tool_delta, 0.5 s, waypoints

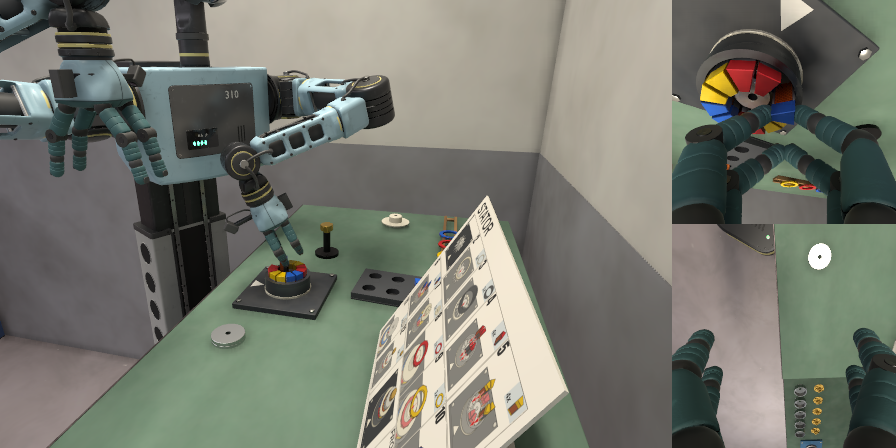R -301 131 562, 0 100 0, 96 0 -27, 112, tips 19 -66 131, 19 66 131, -19 66 131, -19 -66 131. L -93 375 827, 39 91 11, -26 0 96, 13, tips 19 14 130, 19 -16 131, -19 -5 127, -19 6 127. Base. Camera 451, 0 35 94, 100 0 0

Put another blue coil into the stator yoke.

R500500500t500500500i500500500m500500500r500500500 L504500508500500500487t500488495i500520491m500510495r500491495 B500500500
